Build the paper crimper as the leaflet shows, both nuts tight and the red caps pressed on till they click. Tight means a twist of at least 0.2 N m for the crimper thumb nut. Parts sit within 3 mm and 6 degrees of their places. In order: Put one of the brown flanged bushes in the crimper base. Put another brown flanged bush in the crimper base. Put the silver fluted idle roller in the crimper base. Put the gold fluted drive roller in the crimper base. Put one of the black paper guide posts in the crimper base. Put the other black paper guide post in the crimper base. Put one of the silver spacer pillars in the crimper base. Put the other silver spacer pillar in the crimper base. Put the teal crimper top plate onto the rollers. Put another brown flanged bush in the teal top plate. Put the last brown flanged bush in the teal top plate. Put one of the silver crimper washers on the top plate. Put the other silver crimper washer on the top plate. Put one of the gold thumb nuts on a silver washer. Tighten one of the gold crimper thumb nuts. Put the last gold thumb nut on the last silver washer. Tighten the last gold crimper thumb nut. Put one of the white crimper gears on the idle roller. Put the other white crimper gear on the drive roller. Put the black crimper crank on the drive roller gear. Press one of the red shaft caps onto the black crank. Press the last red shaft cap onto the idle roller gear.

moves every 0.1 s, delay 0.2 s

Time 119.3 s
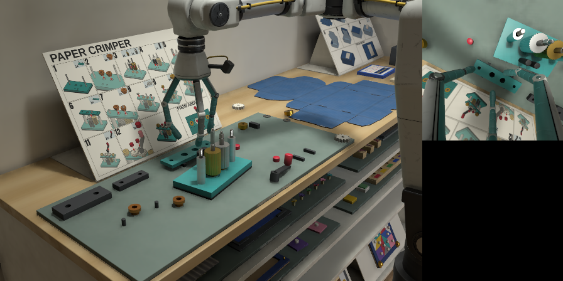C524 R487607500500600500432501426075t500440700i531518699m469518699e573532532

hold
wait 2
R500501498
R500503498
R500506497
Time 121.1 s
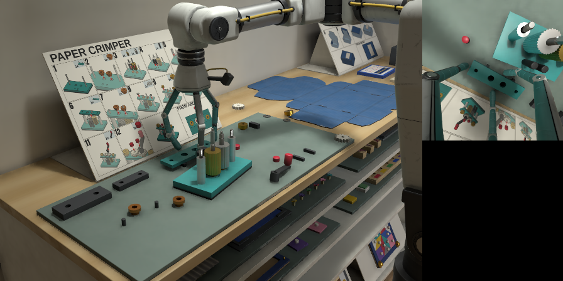C524 R487614499501600500433501426083t500429700i531518699m469518699e573536532

hold
hold
hold
hold
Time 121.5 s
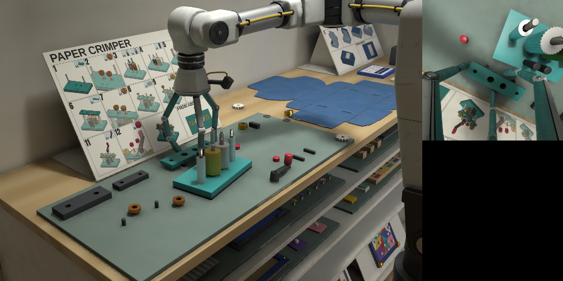C524 R487616499500600500433501426083t500429700i531518699m469518699e573537532

Rt500505500i496498500m504497500
hold
Rt500505500i496498500
Rt500499500i496498500m504498500
Ri496498500m504498500
Ri496498500m504498500
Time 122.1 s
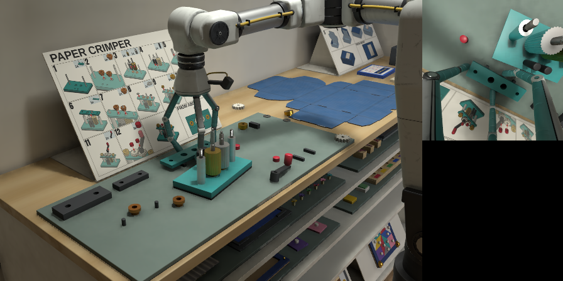C524 R487616499500600500433501426074t500433699i527516699m472516699e573537532

Ri496498500m500501500
Rt500502500i499499500m502499499
Rt500508501i492495498m509495498
Rt500514500i485491495m517491495
Rt500517500i481489494m521489494
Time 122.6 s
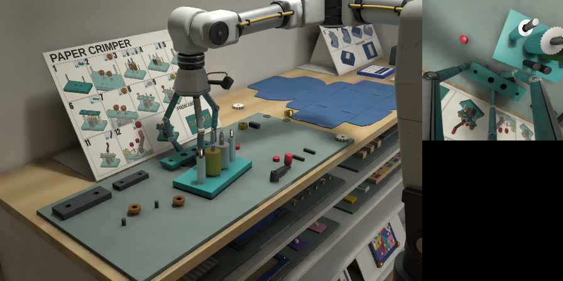C524 R487616499500600500433501426070t500433700i524514699m474514699e573537532

hold
Rt500513500i480491494
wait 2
Ri480492494m520491494
hold
Rt500501500
Ri488495497m512494497
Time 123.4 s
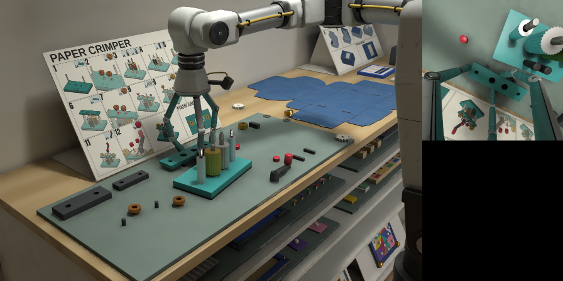C524 R487616499500600500433501426065t500437699i523513699m476513699e573537532

Rt500501501
Rt500505501m513496497
Rt500508501
Rt500510501
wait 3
